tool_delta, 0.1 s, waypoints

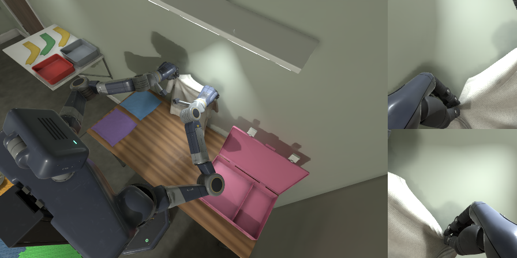R 123 763 631, 36 80 49, 36 -60 71, 0, tips 16 39 125, 22 51 126, 4 49 126, -13 47 121, -28 49 109. L -54 763 763, 36 80 49, -58 60 -55, 0, tips 14 -39 124, 22 -51 126, 5 -50 126, -12 -46 122, -28 -49 109. Base. Camera 1161, 5 87 49, 100 -6 0

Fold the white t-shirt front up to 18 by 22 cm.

R498518485493499499500t504537480i496478490m501489494r500500500l501500500 L497486483507499500500t505466483i497522489m500511494r500500500l501500500 B500500500
